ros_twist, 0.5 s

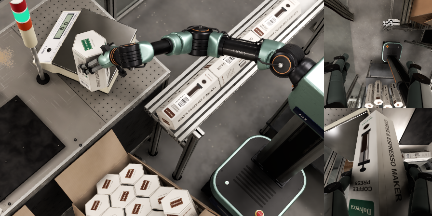R 484 -739 1258, 12 -63 -77, 99 12 6, 101, tips 0 -58 147, 12 59 147, -12 62 149. L 314 325 1269, 0 0 -100, 0 -100 0, 126, tips 0 75 145, 12 -74 147, -12 -74 147. Camera 983 -82 2796, -32 -21 -92, -71 70 8

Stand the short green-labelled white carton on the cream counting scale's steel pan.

right_twist: {linear: {x: -0.109, y: -0.198, z: -0.044}, angular: {x: -0.16, y: 0.08, z: -0.21}}
right_gripper: {position: 0.086}
right_thumb: {thumb_x: 0.000, thumb_y: 0.000, thumb_z: 0.000}
right_index: {index_x: 0.000, index_y: 0.000, index_z: 0.000}
right_middle: {middle_x: 0.000, middle_y: 0.000, middle_z: 0.000}
left_twist: {linear: {x: 0.000, y: -0.001, z: 0.000}, angular: {x: 0.00, y: 0.00, z: 0.00}}
left_gripper: {position: 0.126}
left_thumb: {thumb_x: 0.000, thumb_y: 0.000, thumb_z: 0.000}
left_index: {index_x: 0.000, index_y: 0.000, index_z: 0.000}
left_middle: {middle_x: 0.000, middle_y: 0.000, middle_z: 0.000}
